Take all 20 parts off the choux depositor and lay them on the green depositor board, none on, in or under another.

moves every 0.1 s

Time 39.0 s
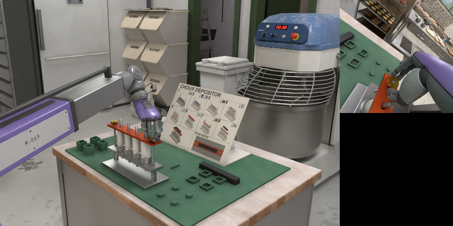C516 R485609545500600501558500419026t515526622i524568623m507567623r492532579l482533571e454562542

R501499499500469500500t501507498i500499500m500499499r500499497l500500499
R500499498500449500500t501509498m500498499r500499496l501499496
R499499498500442500500t501509498i499498500m500497499r500499496
R500498498500440500500t500510497i499497499m499496499r500499496l502499496
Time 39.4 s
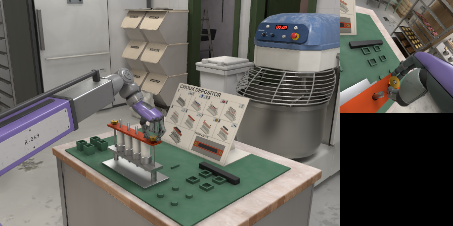C516 R485609545499600499596501471024t516529621i523568623m507567622r492531575l483532567e447562530

R500498498501440499500t499511497i499496499m499495499r500499496l502499496
R500498497502439499500t499512496m500494498r500499496l501499496
R500498497502440500500t499513496i500495499m500494498r500499496l501499496
R501498498502439500500t498514496m500493498r500499496l501499496
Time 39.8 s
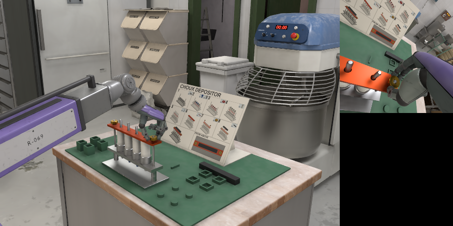C516 R485609545499600499587502550022t517530621i523567623m506567622r492530571l484530561e448562509

R501499498502439500500i499493499m500492498r500499496
R501499498502440500500r500499496l500500498
R501499499502440500500m500491497r500499496
R501499499502440500500
